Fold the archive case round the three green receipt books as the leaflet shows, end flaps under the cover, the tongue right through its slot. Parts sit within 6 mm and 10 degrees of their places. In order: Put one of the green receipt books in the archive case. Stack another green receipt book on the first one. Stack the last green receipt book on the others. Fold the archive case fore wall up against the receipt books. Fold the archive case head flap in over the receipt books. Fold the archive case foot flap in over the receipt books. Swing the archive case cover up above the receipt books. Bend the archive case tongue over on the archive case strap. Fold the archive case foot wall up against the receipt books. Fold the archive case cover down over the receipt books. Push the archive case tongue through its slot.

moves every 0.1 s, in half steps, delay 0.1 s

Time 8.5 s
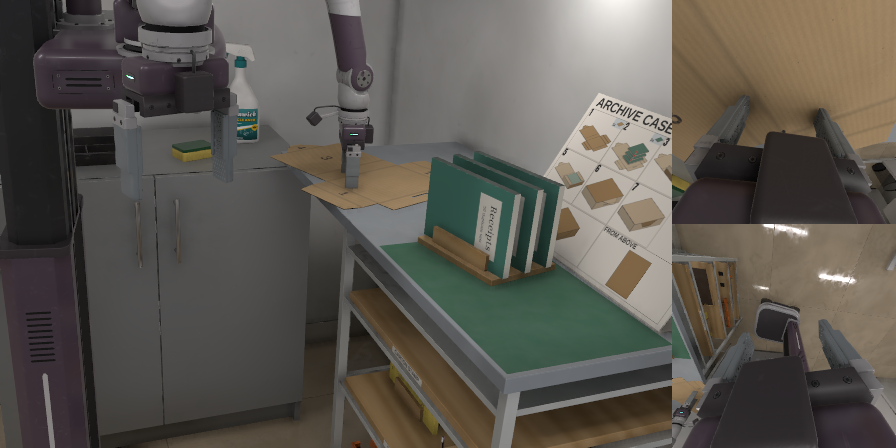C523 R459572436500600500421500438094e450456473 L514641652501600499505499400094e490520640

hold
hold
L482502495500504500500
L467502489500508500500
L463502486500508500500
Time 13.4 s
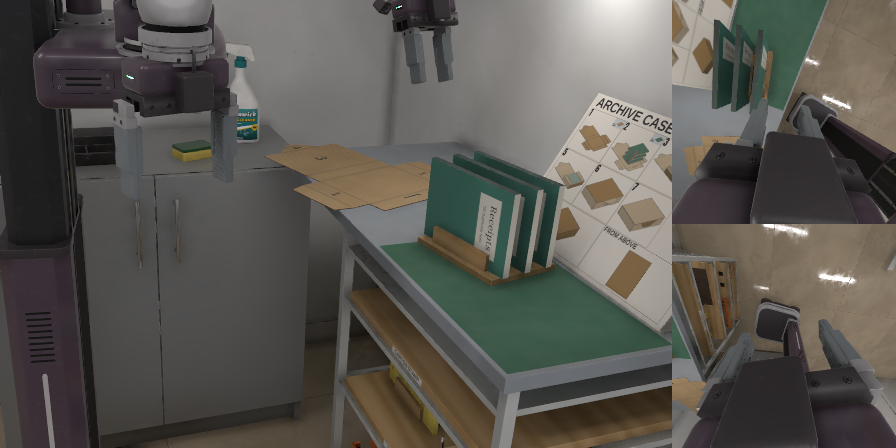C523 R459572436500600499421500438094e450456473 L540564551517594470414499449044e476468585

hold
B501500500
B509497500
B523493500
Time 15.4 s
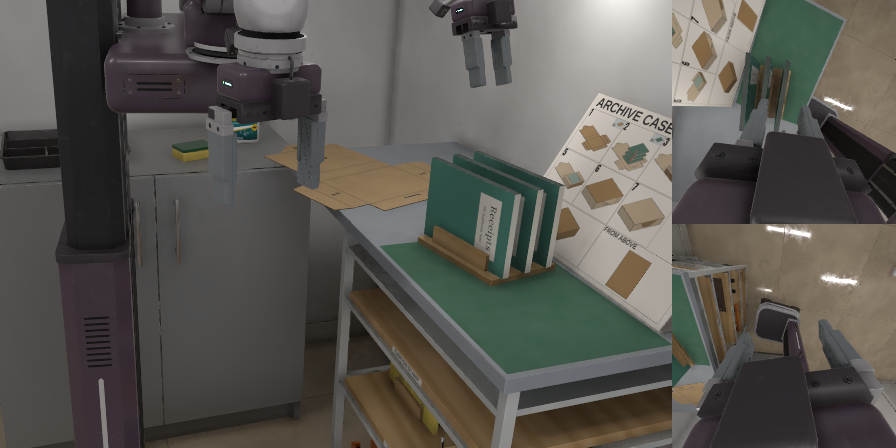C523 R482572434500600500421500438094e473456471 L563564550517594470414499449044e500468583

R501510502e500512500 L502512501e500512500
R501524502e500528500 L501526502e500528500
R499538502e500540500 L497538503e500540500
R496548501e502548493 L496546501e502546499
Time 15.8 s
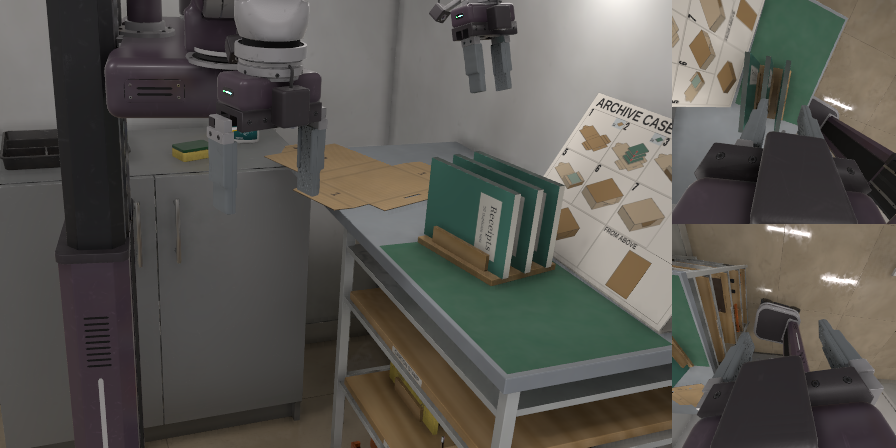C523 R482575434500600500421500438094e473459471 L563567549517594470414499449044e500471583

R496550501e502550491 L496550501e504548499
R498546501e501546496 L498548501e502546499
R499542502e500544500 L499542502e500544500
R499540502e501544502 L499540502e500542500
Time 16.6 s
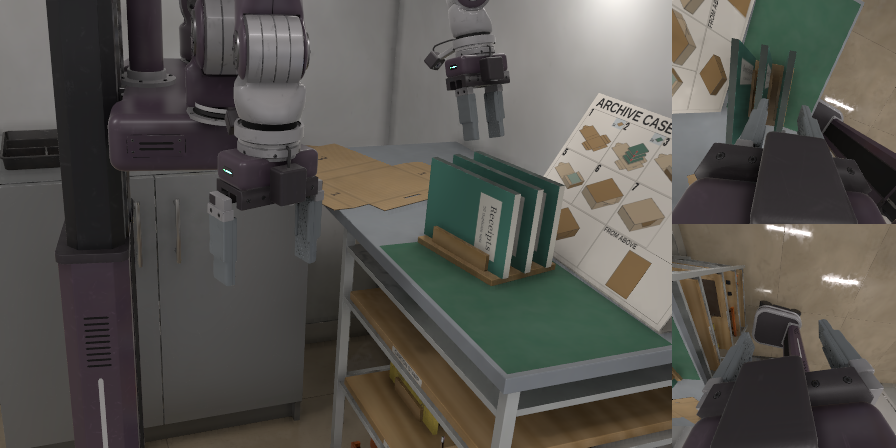C523 R482595434500600500421500438094e474478470 L563587550517594470414499449044e501491583

R498514501e498522509 L499514502e496522501
hold
hold
hold
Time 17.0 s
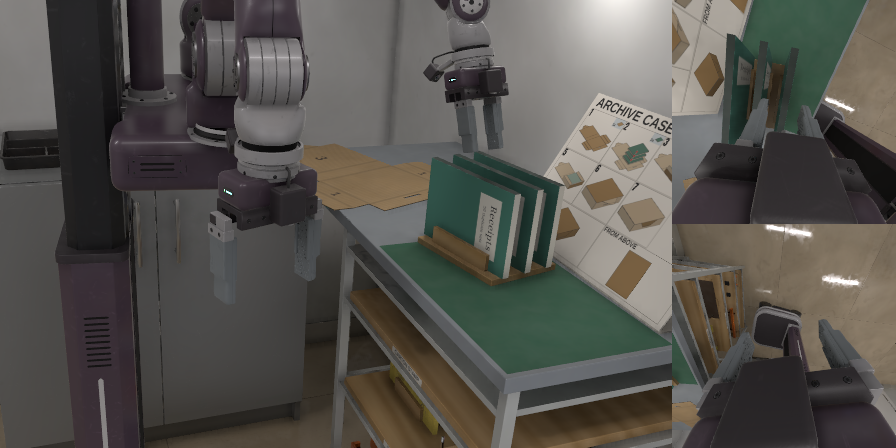C523 R482599434500600499421499438094e473483471 L563591550517594470414499449044e500495583

hold
L496516501
L495532504
L495542506
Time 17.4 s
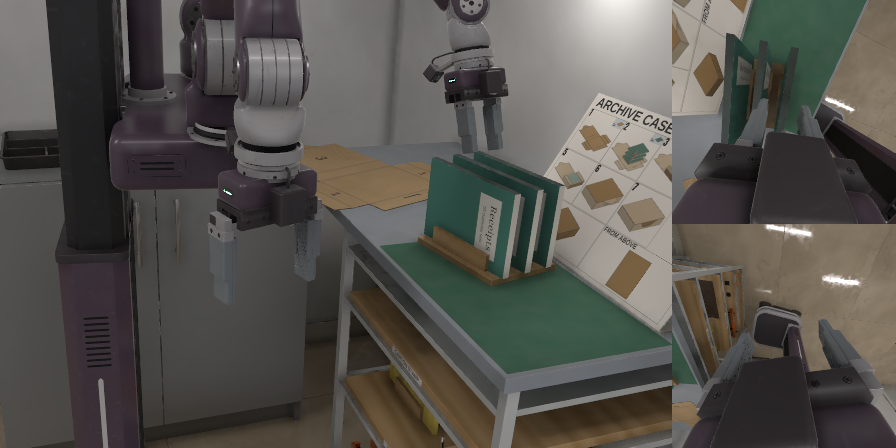C523 R482599434500600500421500438094e473483471 L563592549517594470414499449044e500496583

L497544505
L497548503
L497546503
L496534501
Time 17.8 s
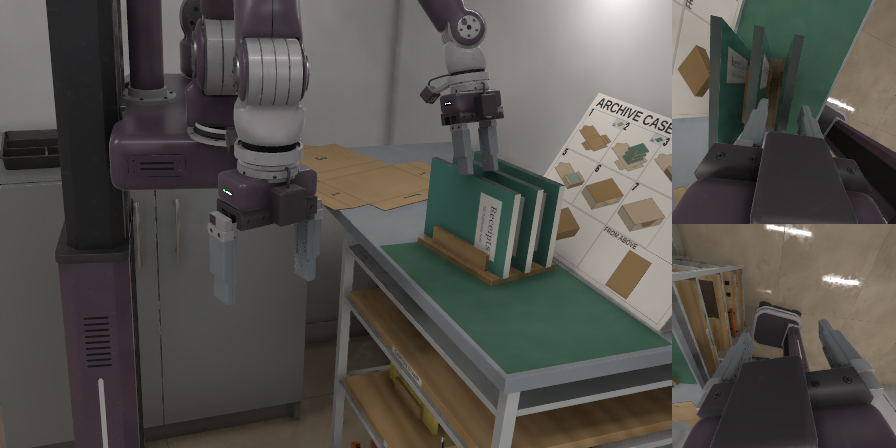C523 R482599434500600500421500438094e473483471 L563602550517594470414499449044e504501582

L498516501
hold
hold
L496498501500500500460
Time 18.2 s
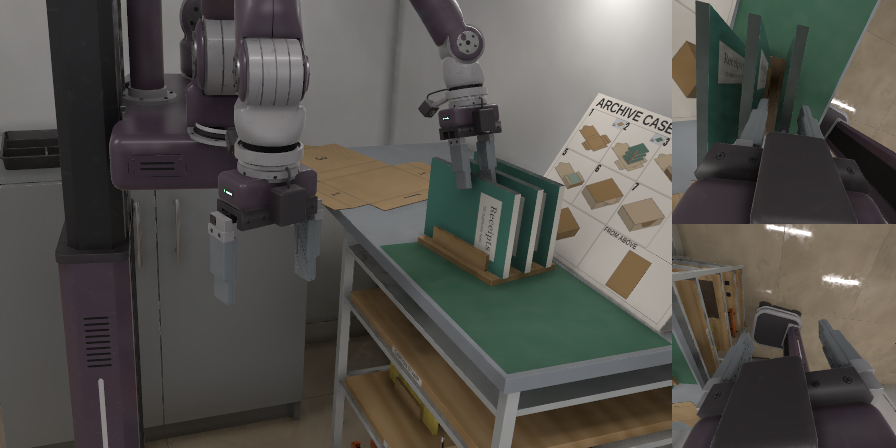C523 R482599434500600500421500438094e473483471 L563607550517594470414499449044e505504582

L499498502500500500460
L499498502500500500471
hold
hold
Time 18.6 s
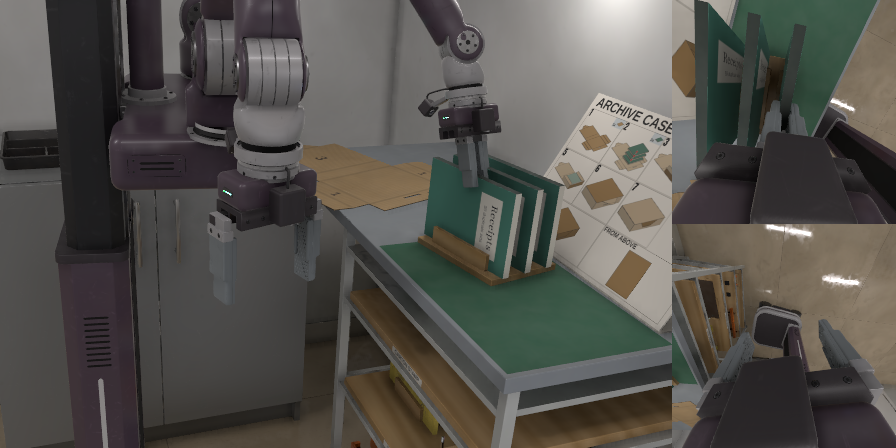C523 R482599434500600500421500438094e473483471 L562607550516594470414499449013e505504582

L501492502
L501482502
L501464502
L499452504
L499448504
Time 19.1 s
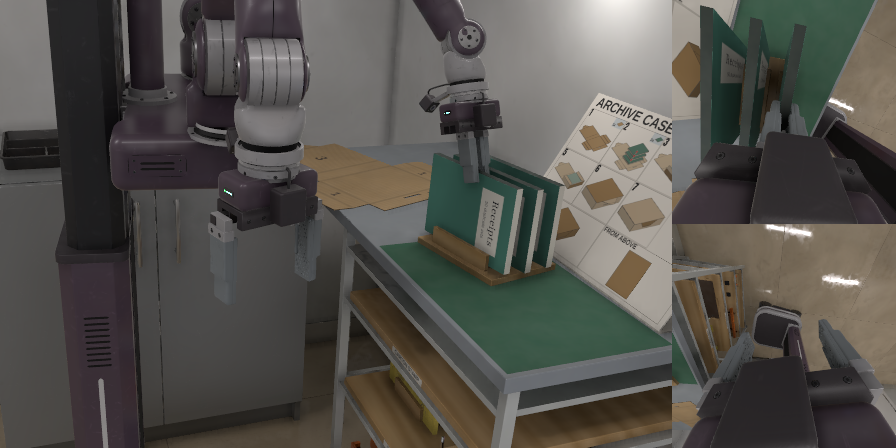C523 R482599434500600500421500438094e473483471 L563604550516594470414498449013e504502582

L501458502
L500474500
hold
hold
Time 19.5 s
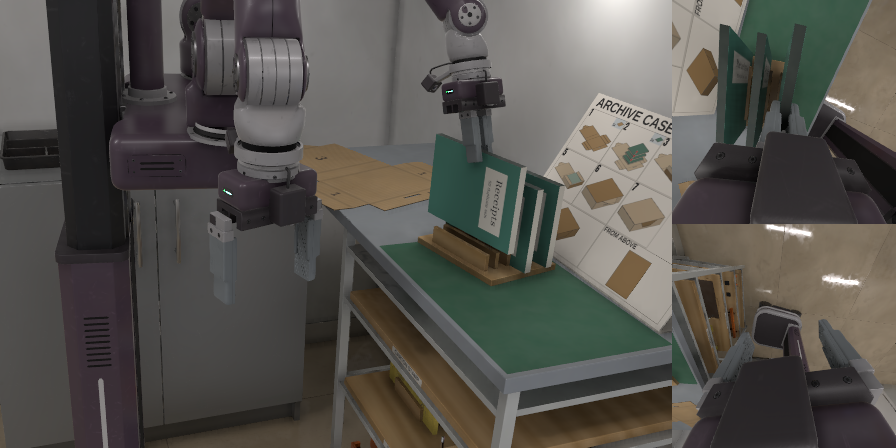C523 R482599434500600500421500438094e473483471 L563596550517594470414499449013e501498583

hold
L472470504504500499500
L448448507512498497500
L440452516522496491500
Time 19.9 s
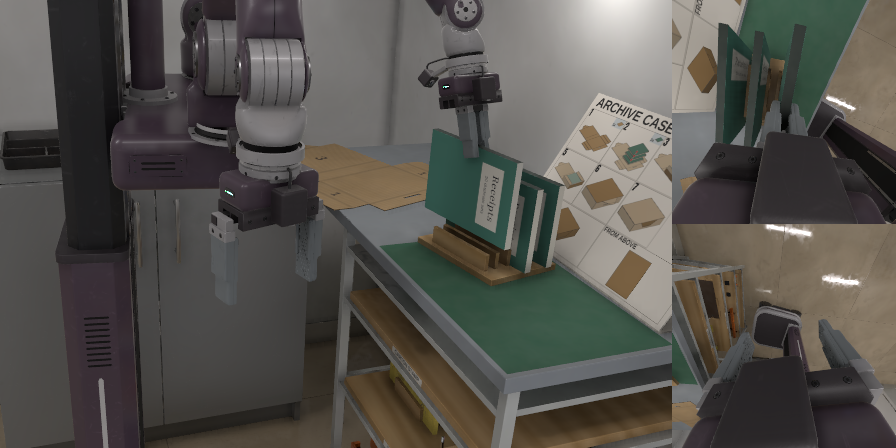C523 R483599434500600500421499438094e473483471 L560592550517595473414501449013e499496583

L443472527530494487500
L444482535530492481500
L439482541524492474500
L424474547510494472500
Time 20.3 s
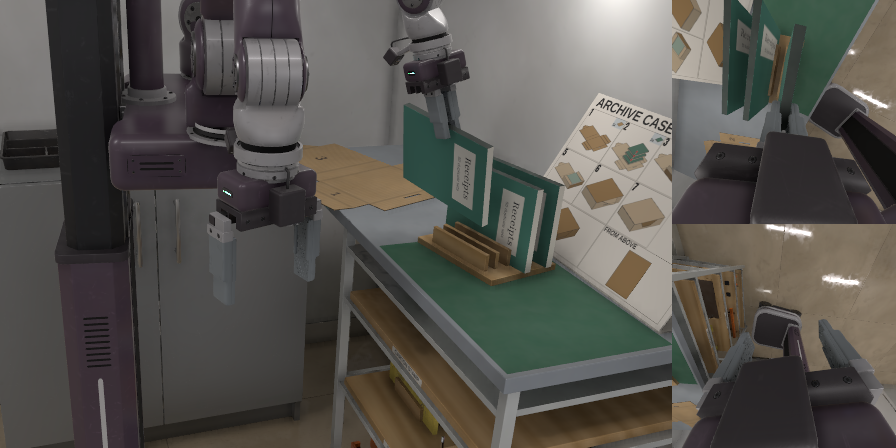C523 R482599434500600500421500438094e473483471 L548587556530595493418522447013e486486582

L413472553496494474500
L414484563483488486500
L429498569477480499500
R501498502 L454508572476474505500
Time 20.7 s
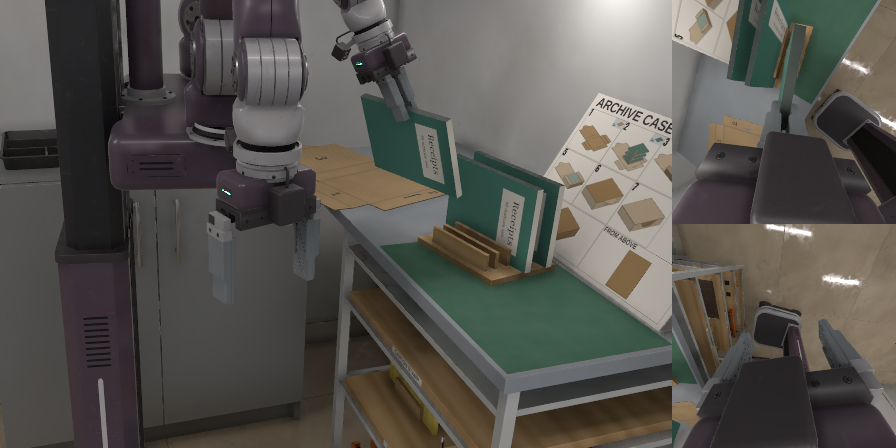C523 R482599434500600500421500438094e474483471 L531583568545589490427531439013e466480591

L477512569477470507500
L487514569479468508500
L493512567481468506500
L492512565480466504500e515498523
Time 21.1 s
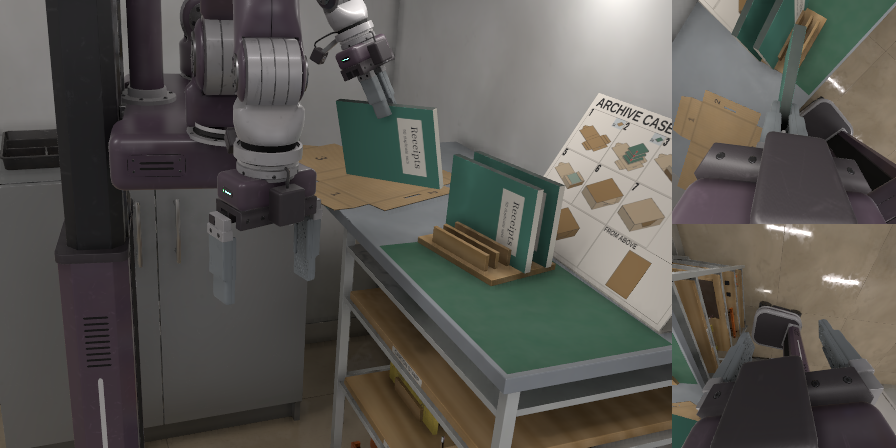C523 R482599434500600500421500438094e473483471 L526586582544589484441515421013e465475596

L491512563480466504500e507506525
L491512561481466506500e507508525
Re499500498 L495512560480466504500e508512527
Re501498496 L496512557480468504500e507514529
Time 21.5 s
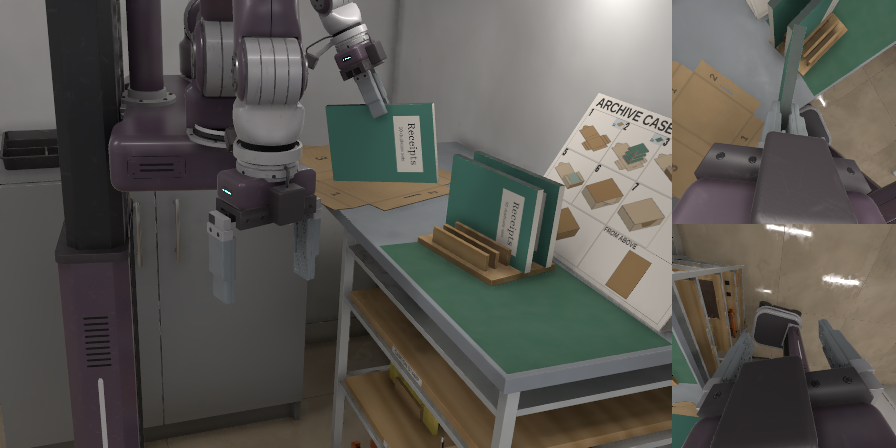C523 R482599434500600500421500438094e473483471 L524589594545587481462500408013e469475601

Re501498496 L495510554480468504500e504514528
Re501498496 L494510552480468502500e507512531
L492510552480468502500e515512535
L492510552478468502500e516514541
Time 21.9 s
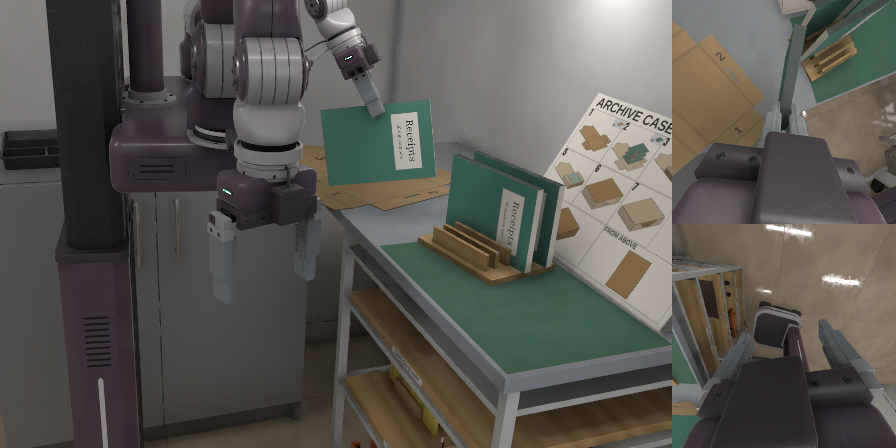C523 R482599434500600499421500438094e474483471 L524592605548585478484484403013e471478608

Re499500496 L497510553477470500500e507518539
L496512551477470500500
L493510548477470499500
L491510548477470499500
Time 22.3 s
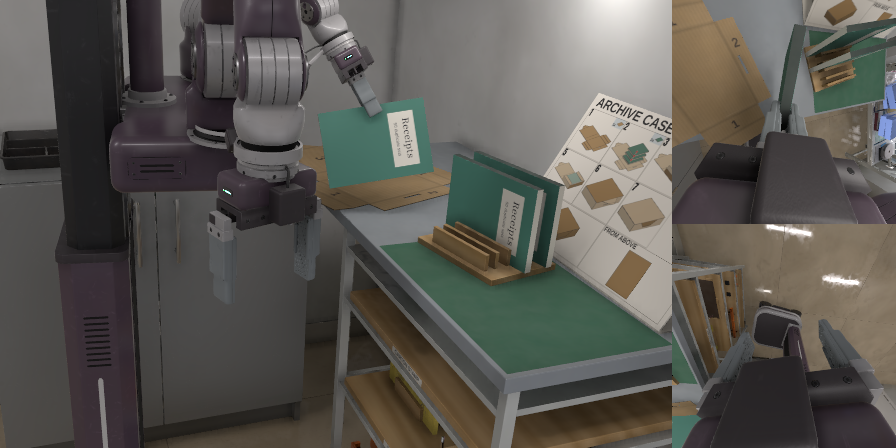C523 R482599435500600500421500438094e474482470 L523594616553581475506467406013e473481617

L492510552474472497500
L495510554474472497500
L495512554474472495500
L496510556473474493500
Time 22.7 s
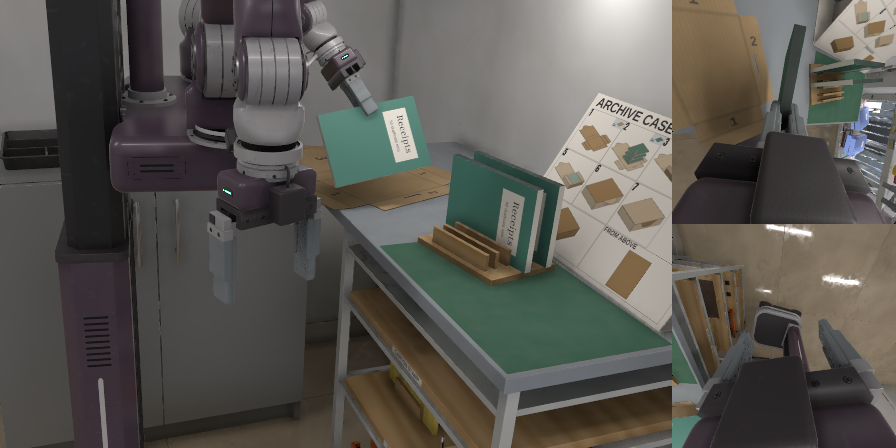C523 R482599435500600500421500438094e474482470 L521597627560575472524449417013e475486629

L496508556472474491500
L495508560472476491500
L495510562472476490500
L495510568471478488500
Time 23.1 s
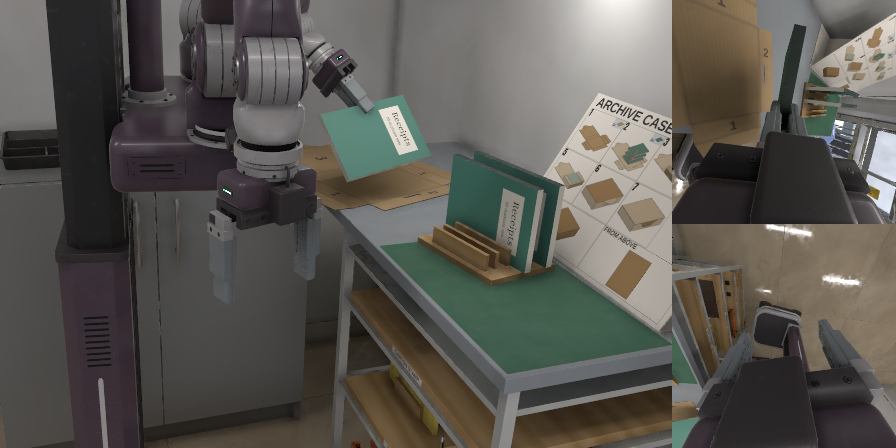C523 R482599435500600500421500438094e474482470 L521599639570564469534432435013e473493643

L496510572471480486500
L498522571470486484500
L501538568470490482500
L508554554468498482500
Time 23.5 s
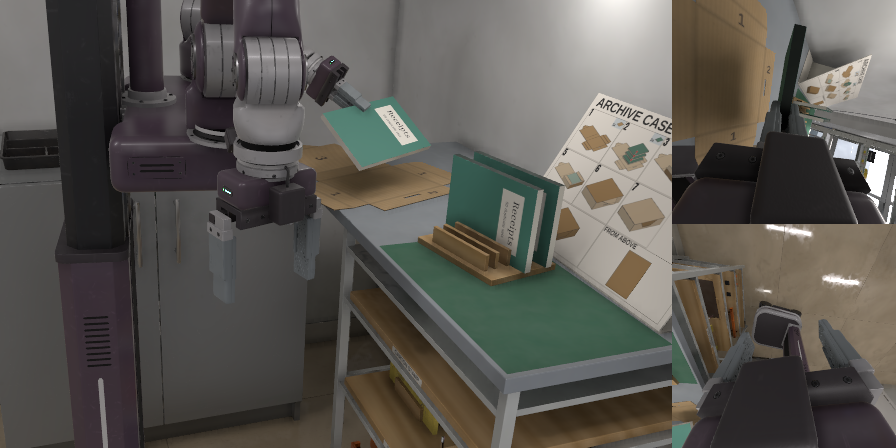C523 R482599435500600500421500438094e474482470 L520603654580549465532416457013e469505658

L516566539470506484500
L523580522478508488500
L526584511488506493500
L517556501
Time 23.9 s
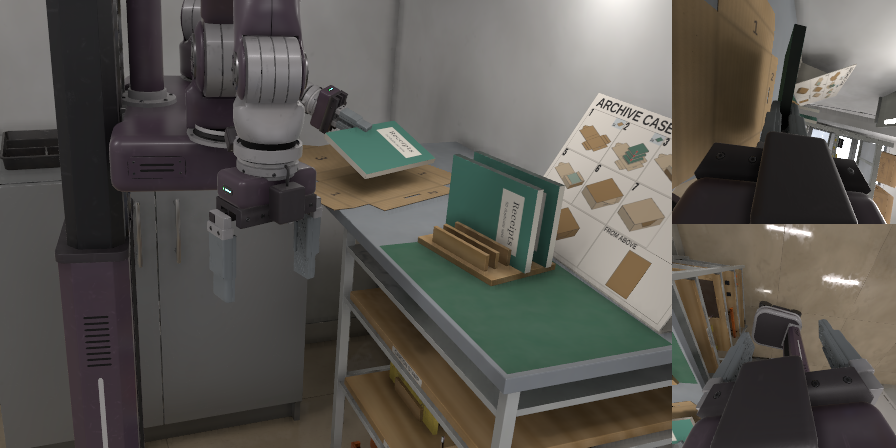C523 R482599435500600499421500438094e474482470 L524619662582532453522406473013e469530671

L506518498499500498500
hold
hold
hold
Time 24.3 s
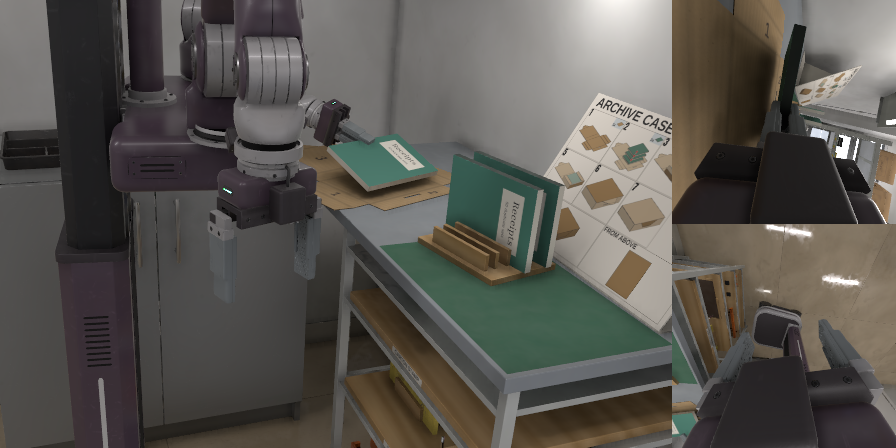C523 R482599435500600499421500438094e474482470 L525624662582532453521406474013e471539673

hold
hold
L500496500
L498504499
L495516497
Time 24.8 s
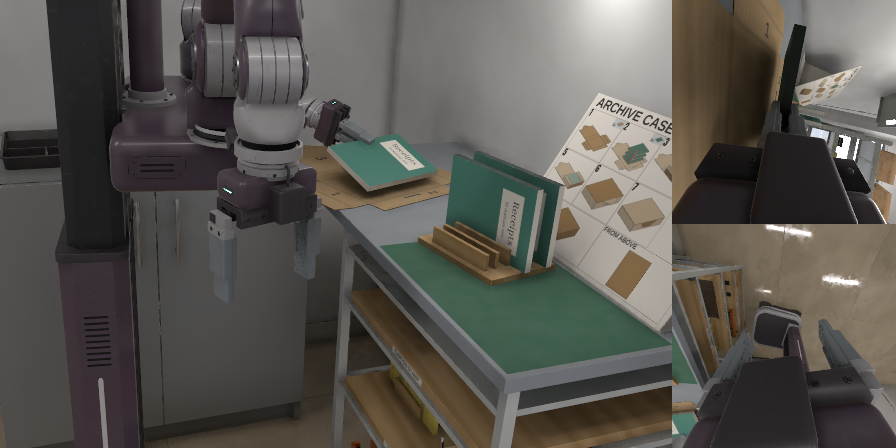C523 R482599435500600499421499438094e474482470 L525624662582532453521406474013e471539673

L494522495
L496520495
L499514496500500500515
L499506498500500500507
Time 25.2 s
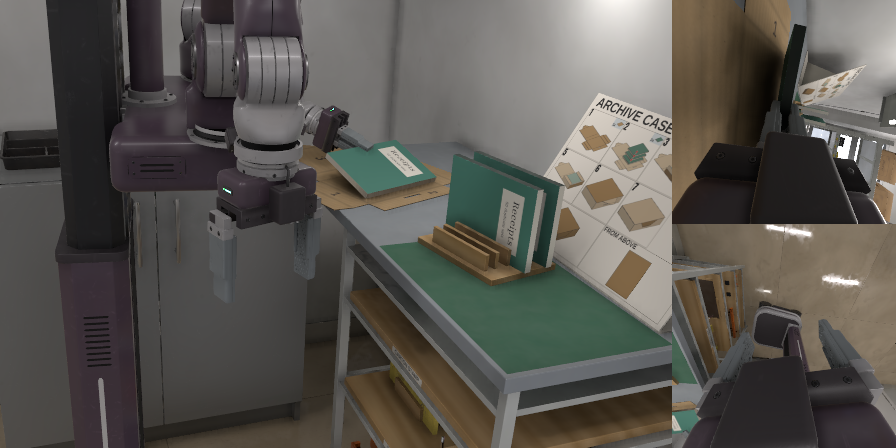C523 R482599435500600499421500438094e474482470 L525628661582531452521406474013e471543673

hold
hold
L499504498505500503506
L498516499514500511500
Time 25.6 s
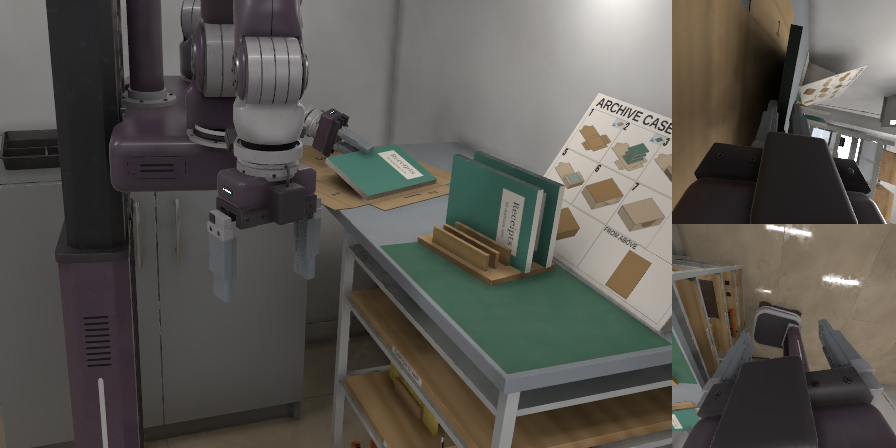C523 R482599435500600499421500438094e474482470 L525629661582531452521406474020e471544673

L498524499522500517505
L499526498525500520500
L499520502525500520503
L494508508522502518500
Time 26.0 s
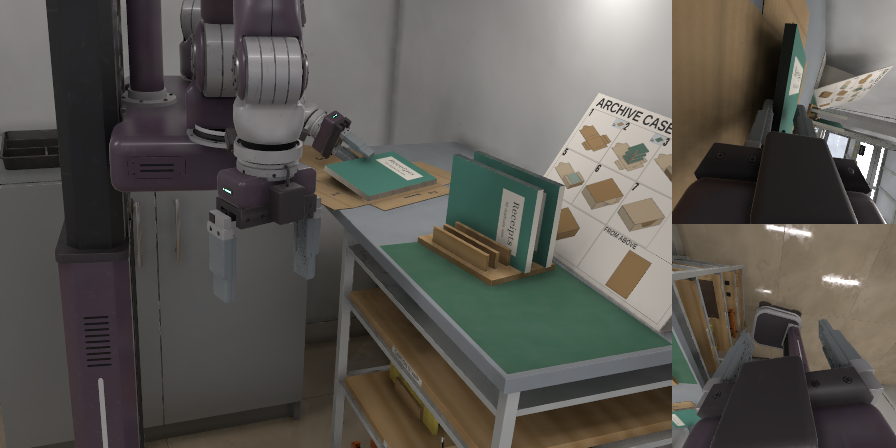C523 R482599435500600499421499438094e474482470 L524634661578546458530413462032e473540672

L491500511522502518503
L487498514522500518500
L486498517519500513500
L485498519
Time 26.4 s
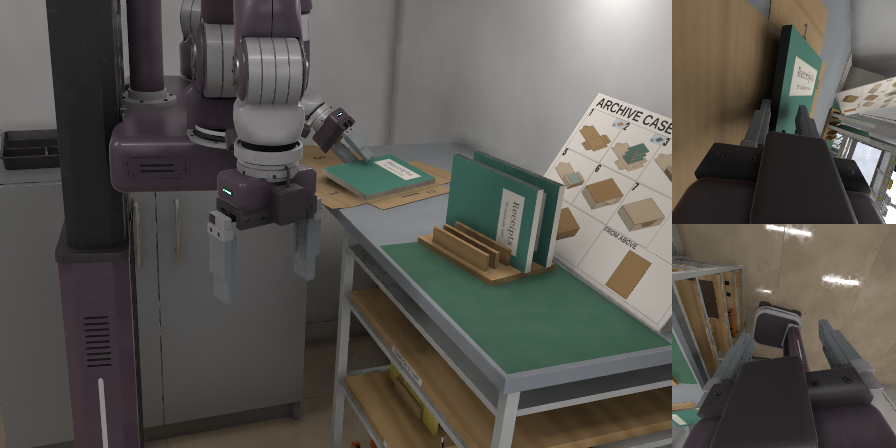C523 R482599435500600499421500438094e474482470 L523635663571562466541425448038e476532669

L483484520502500501500
L482456522
L486450517
L493472506
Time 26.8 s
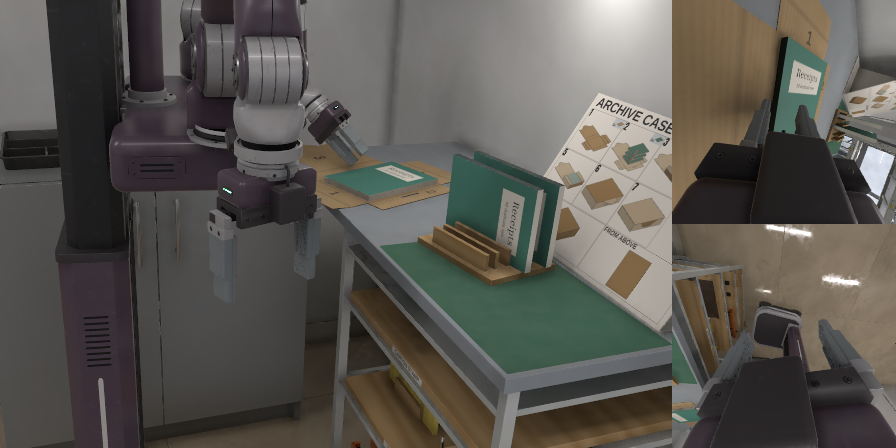C523 R482599435500600499421499438094e474482470 L519631668569566469543429445038e473526669

hold
hold
hold
hold
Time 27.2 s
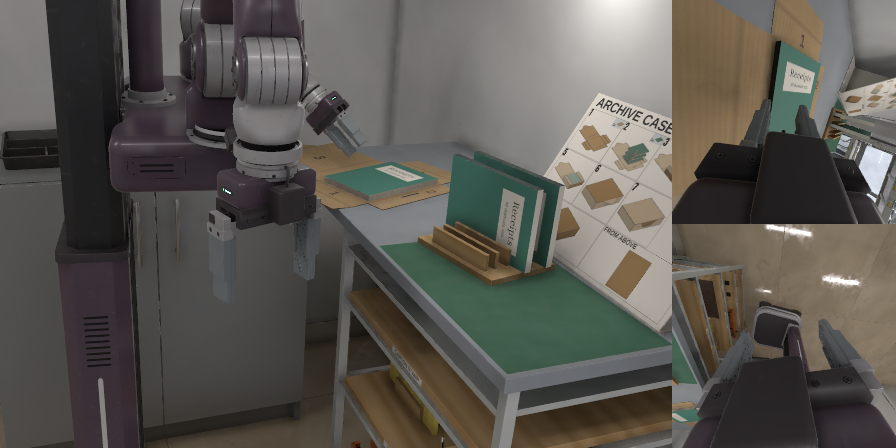C523 R482599435500600499421500438094e474482470 L518628669569566469543429445038e472524668

L512478471509506503500
L528458446519512507504
L533452436526518509500
L529458442529520508497
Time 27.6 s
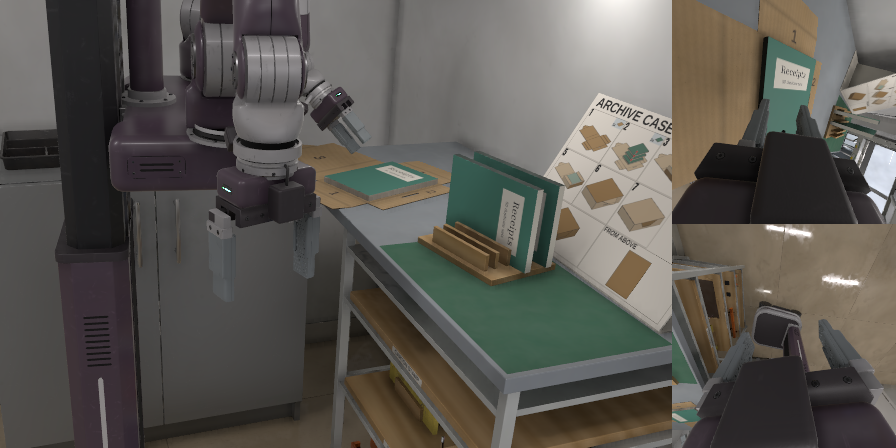C523 R482599435500600499421499438094e474482470 L521624664566569471543433439042e475517663

L524462447531522507500
L519464453529524508500
L518466455529524506508
L519466457529524506500
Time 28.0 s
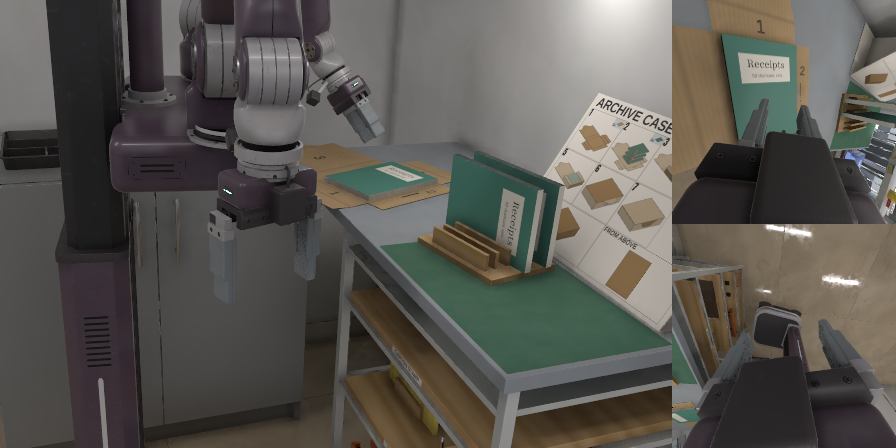C523 R482599435500600499421499438094e474482470 L527616652557579478535452419042e482503649

L519464459529524506500
L520464461528524504500
L519466459528526504500
L519468457528526502500
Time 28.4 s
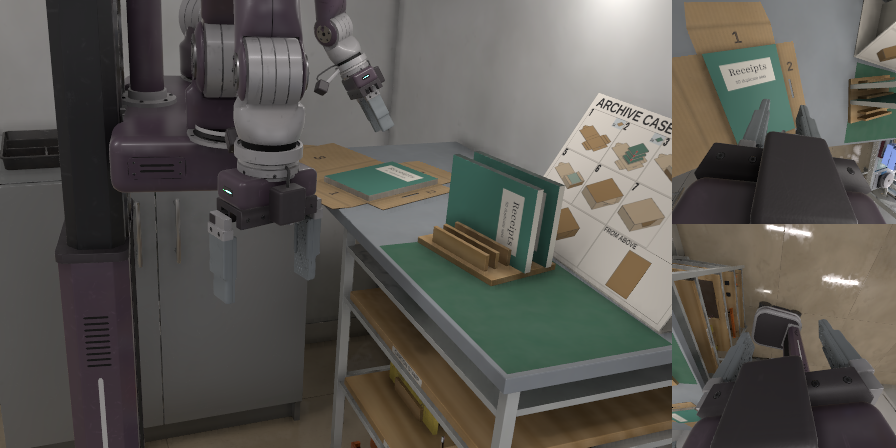C523 R482599435500600499421499438094e474482470 L531608643551585487521473406040e484494634

L522470456528528502500
L524476455526528503504
L528478452526528503500
L528482448526530503500
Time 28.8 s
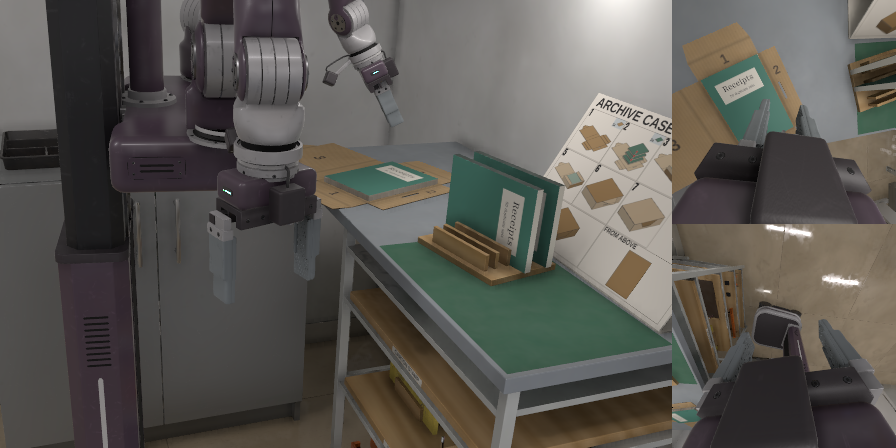C523 R482599434500600499421499438094e474482470 L536602634547588495502494400042e483489621

L528480446524530505497
L527480444523530506500
L529484442522530504500
L532486438522532504500
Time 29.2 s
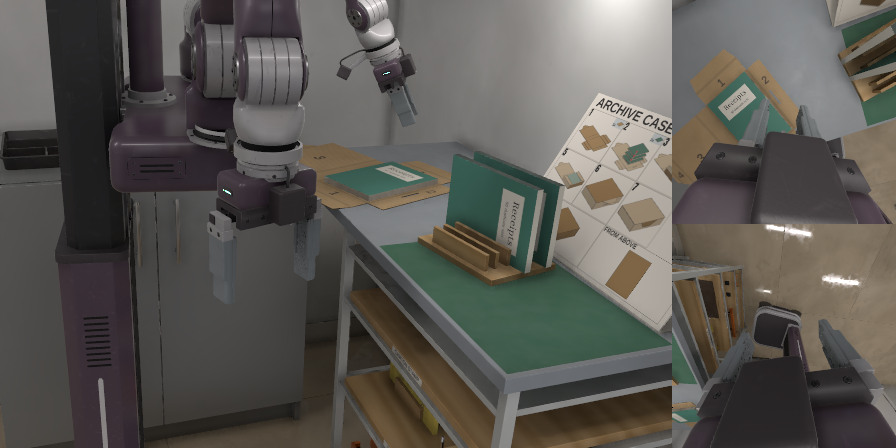C523 R482599434500600499421499438094e474482470 L542598622544590502480512403041e483486611

L533488436523530506500
L537488433524530503500
L537488429524530503504
L539486426522528504500
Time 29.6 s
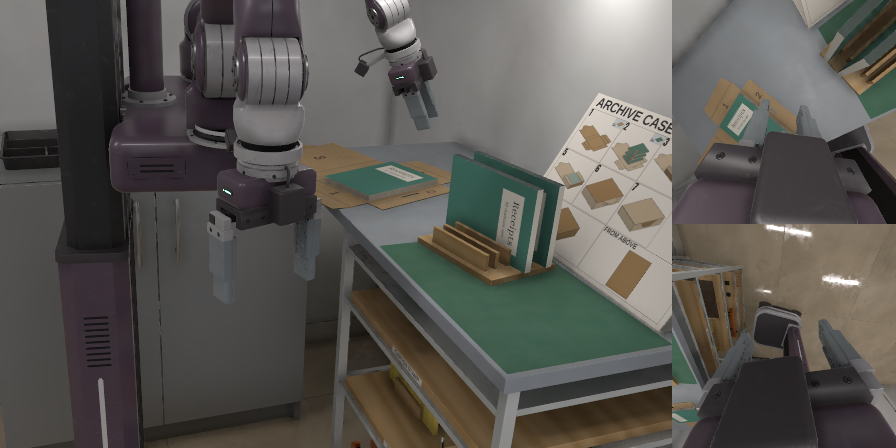C523 R482599434500600499421499438094e474482470 L550595608542590509458528413041e487486601

L542486417515528510500
L544486408507530517500
L539490407494530521500
L535494413483526522500
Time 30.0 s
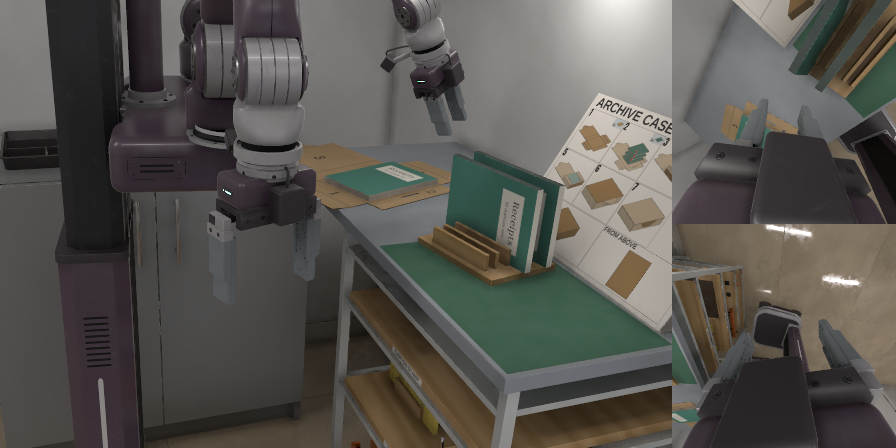C523 R482599434500600499421500438094e474482470 L559592590537592512439534428045e493486591

L531496422476526518503
L528498431471524515500
L527500438468522512500
L528502440467522508496
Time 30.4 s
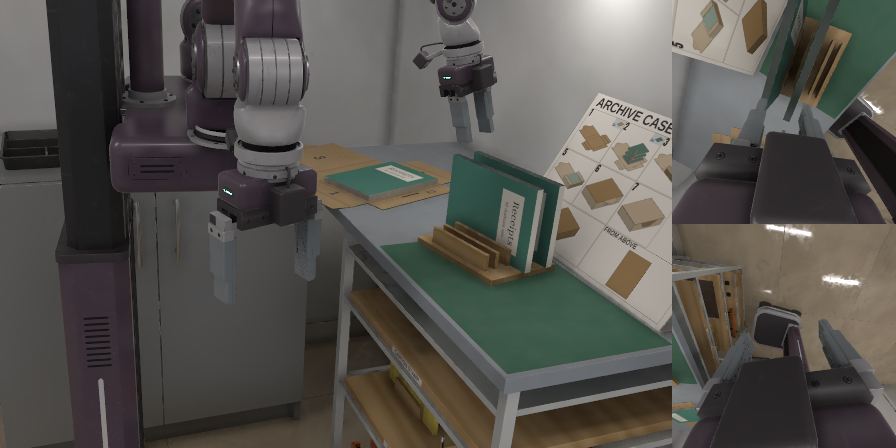C523 R482599434500600500421500438094e474482470 L566592572523597493423514438048e500491588

L533506436472518504500
L537510435479514500500
L525508457
hold
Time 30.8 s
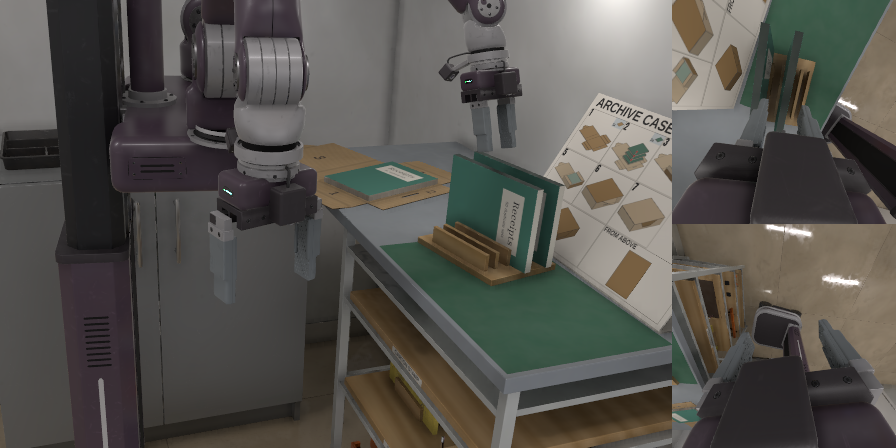C523 R482599434500600499421500438094e474482470 L572594558516595472414499448044e507499586

hold
hold
hold
L499498502500500500500
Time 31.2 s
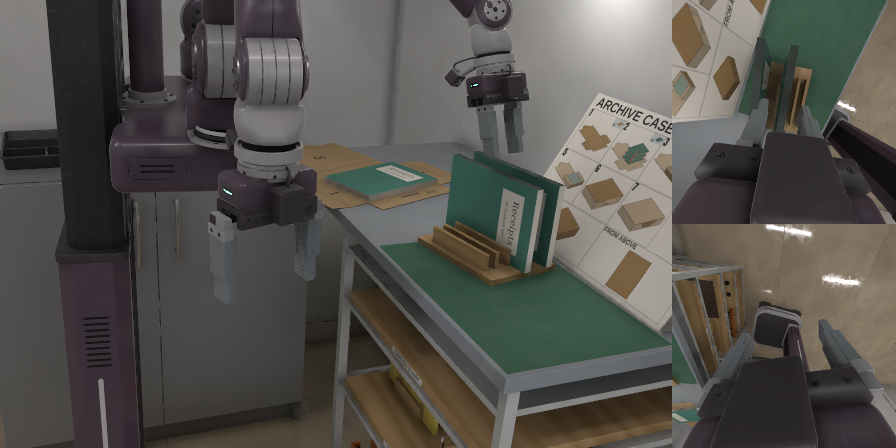C523 R482599434500600500421500438094e474482470 L574594556517594470414499449044e508500586

hold
L499502502
L495520504
L490540503
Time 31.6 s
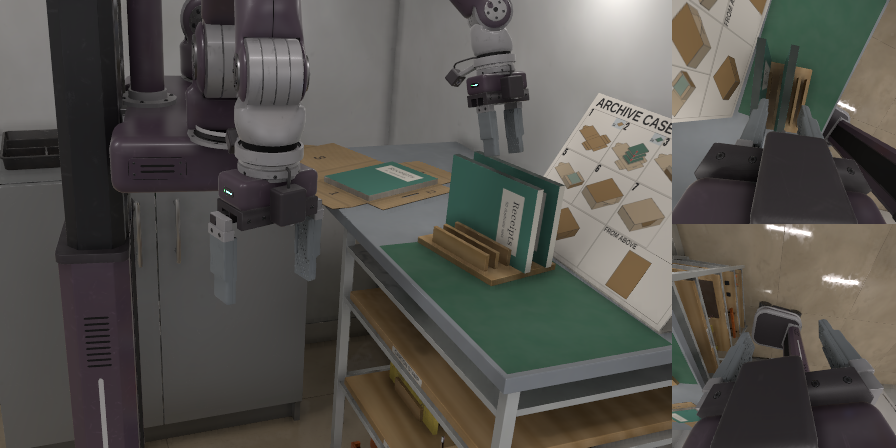C523 R482599434500600500421500438094e474482470 L574594556516594470414499449044e508501586

L494554502
L498556501
L496540501
L496516501
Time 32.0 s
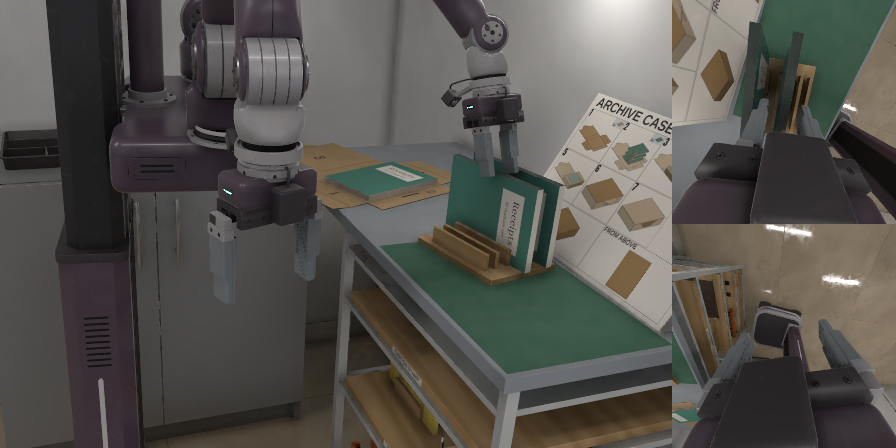C523 R482599434500600500421500438094e474482470 L573605556516594470414499449044e512506585

L496504501
hold
hold
L499498502500500500460
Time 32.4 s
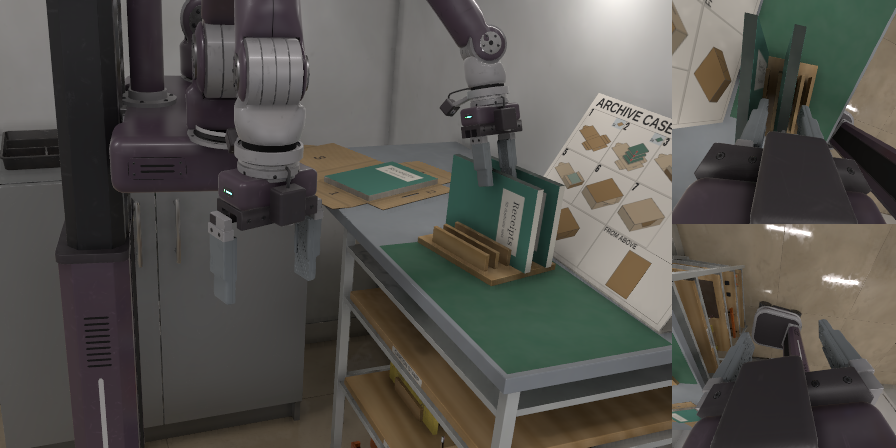C523 R482599434500600500421500438094e474482470 L573607556517594470414499449044e512507585

L499498502500500500460
L497498503500500500460
hold
L498498501500500500460
L498498501500500500483
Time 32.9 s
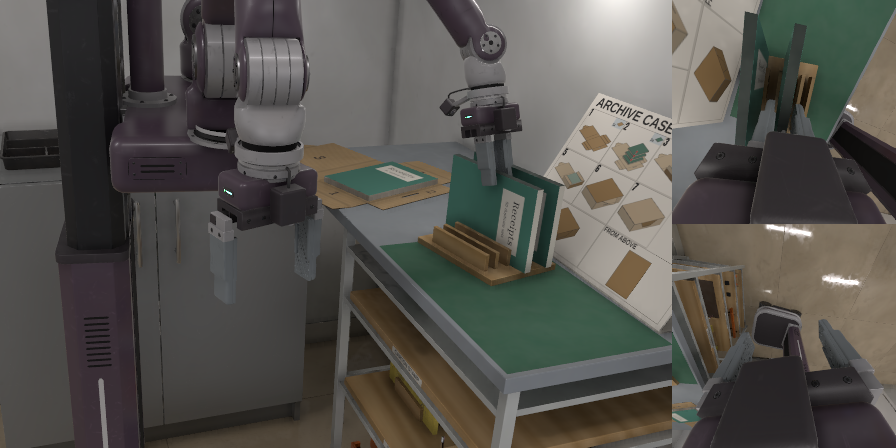C523 R482599434500600500421500438094e474482470 L573607556516594470414499449017e512507585

L498496501
L496490501
L494480502
L497462503
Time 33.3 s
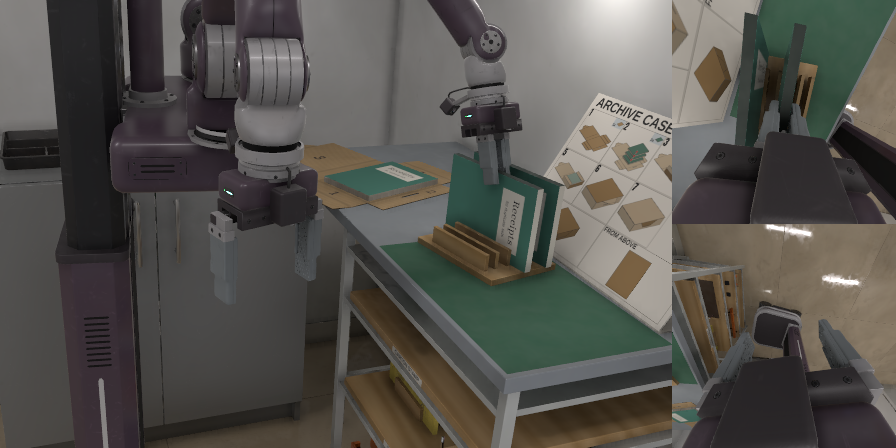C523 R482599434500600500421499438094e474482470 L573607556516594470414499449017e512507585

L499450502
L499448502
L499458502
L499476502
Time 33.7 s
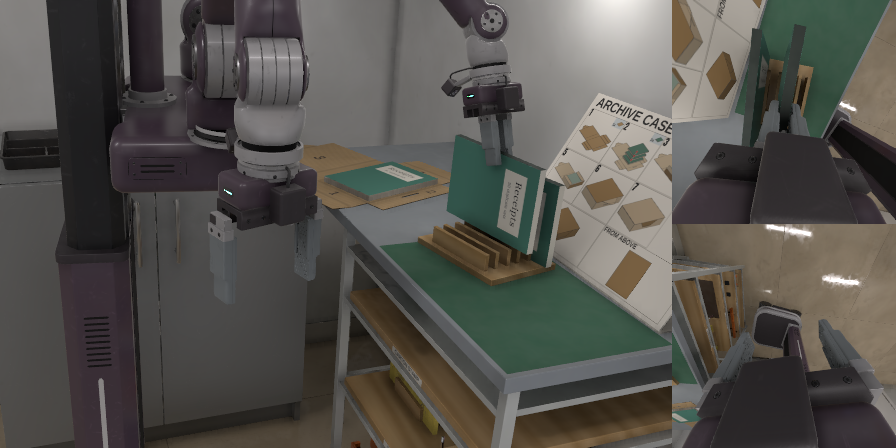C523 R482599434500600500421500438094e474482470 L573597556516594470414499449017e509502585

L498490501
hold
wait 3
L497496503
L495496504
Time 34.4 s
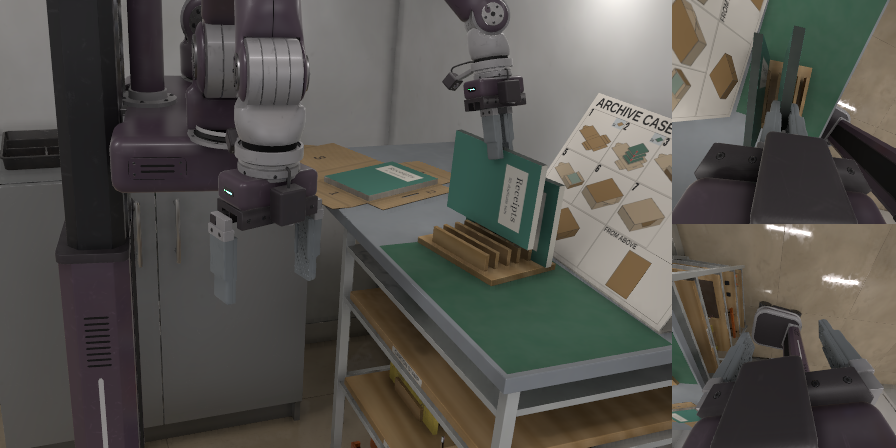C523 R482599434500600500421500438094e474482470 L573596556516594470414499449013e508501586

hold
hold
hold
L471472502504500499500
L447450505512496499500
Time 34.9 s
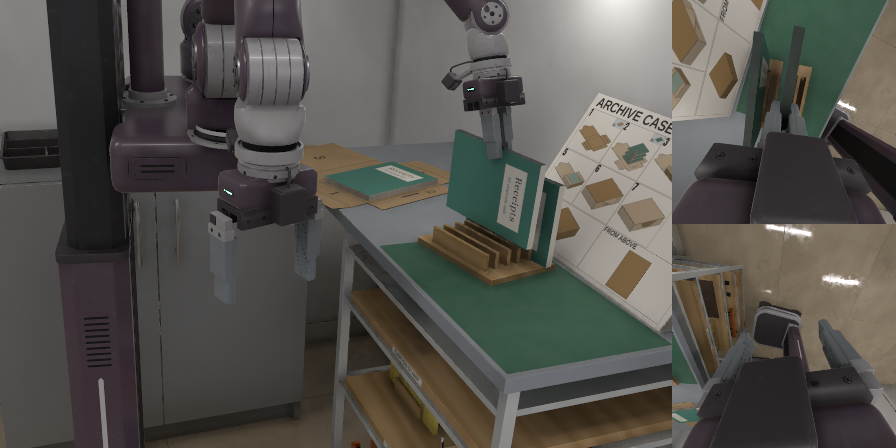C523 R482599434500600500421500438094e474482470 L572596556516594470414499449013e508500586

L441454518523492493500
L446470528530490489500
L449478534531490485500
L446480537527490479500
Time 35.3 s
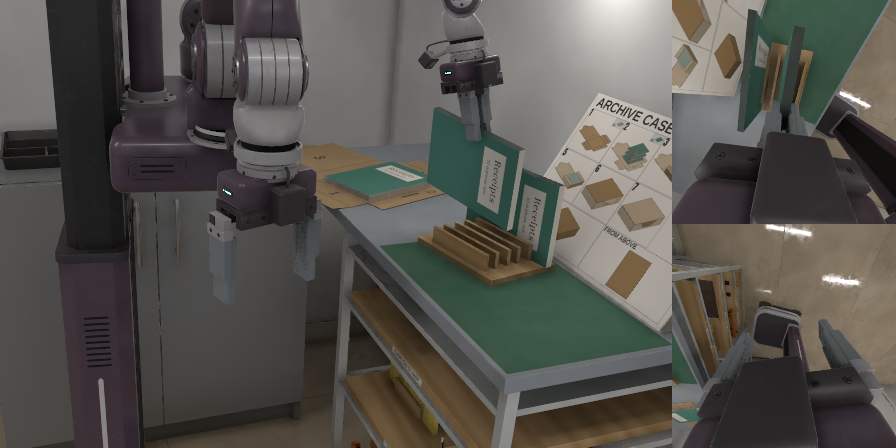C523 R482599434500600500421500438094e474482470 L562588559522596486417511445013e497490584

L434478545517490474500
L423474550507492473500
L418482553492488481500
L419492557481482491500
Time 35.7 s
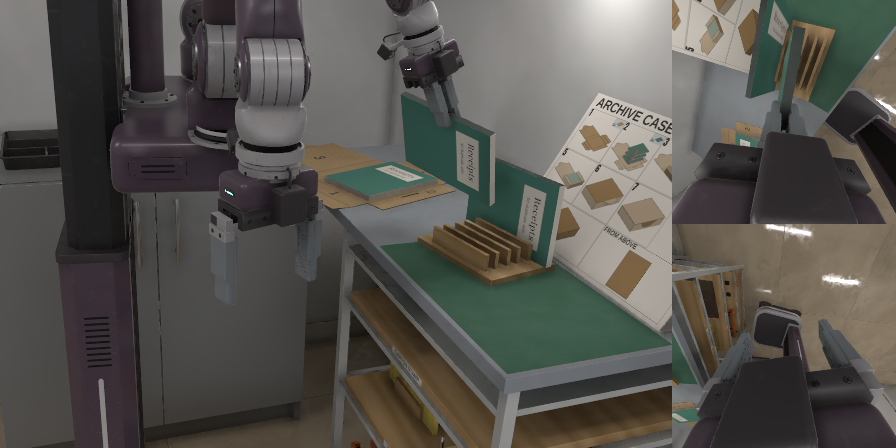C523 R482599434500600500421500438094e474482470 L549584568540591501425534442013e482480586

L435502563475476499500
L455508567474472504500
L472512567476470505500
L479514564478470502500
